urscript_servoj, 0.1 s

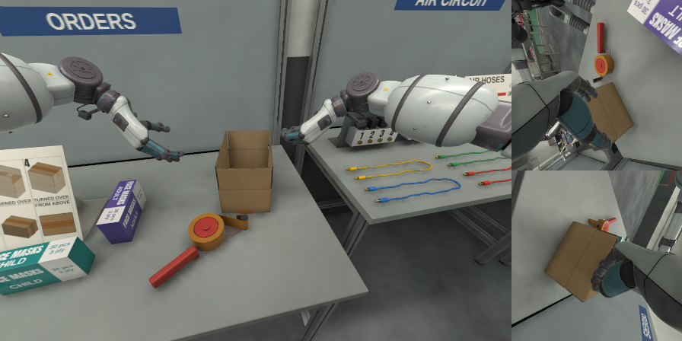R joints 120 47 -90 83 -42 56 27, 871 -117 238, 66 59 -45, -74 59 -32, 0, tips 21 55 152, 30 66 154, 6 61 153. L joints 137 58 -110 87 -37 69 20, 797 274 246, 58 -55 -60, 81 46 36, 101, tips 21 3 153, 30 -118 155, 5 -119 154. Torso joints 384. Base. Head 0 38. Camera 239 0 567, 79 0 -62, 0 -100 0
servoj([2.1009, 0.8201, -1.5766, 1.4541, -0.7336, 0.9708, 0.4711]) # right
rq_move(255) # right
set_thumb([0.021, 0.055, 0.152]) # right
set_index([0.030, 0.066, 0.154]) # right
set_middle([0.006, 0.061, 0.153]) # right
servoj([2.3962, 1.0144, -1.9150, 1.5149, -0.6460, 1.2015, 0.3482]) # left
rq_move(39) # left
set_thumb([0.021, 0.003, 0.153]) # left
set_index([0.030, -0.118, 0.155]) # left
set_middle([0.005, -0.119, 0.154]) # left
set_torso([0.384])
set_base([0.000, 0.000, 0.0000])
set_head([-0.0017, 0.6627])

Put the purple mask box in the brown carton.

servoj([2.1316, 0.7979, -1.6065, 1.4309, -0.7334, 0.9620, 0.6053]) # right
set_thumb([0.024, 0.076, 0.143]) # right
set_index([0.029, 0.052, 0.148]) # right
set_middle([0.007, 0.057, 0.151]) # right
servoj([2.4271, 1.0339, -1.9444, 1.5381, -0.6641, 1.1987, 0.4824]) # left
set_middle([0.006, -0.119, 0.154]) # left
set_base([0.000, 0.000, -0.0001])
set_head([0.0003, 0.6625])
